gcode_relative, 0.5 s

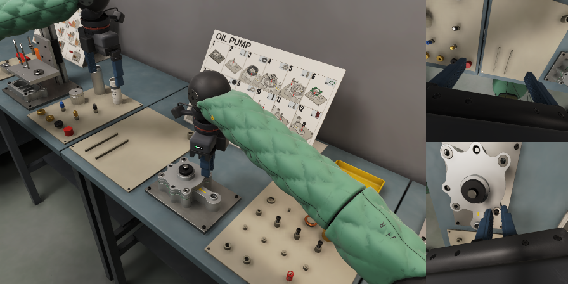R 704 -4 855, 0 0 -100, 94 34 0, 16. L 698 361 983, -1 0 -100, 0 -100 0, 110. Base. Camera 251 -380 1388, 62 50 -61, 64 -77 3

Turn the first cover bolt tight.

T1 G91 G1 X-0.5 Y-0.3 Z0.6 A0.0 B0.0 C0.0 S6.8
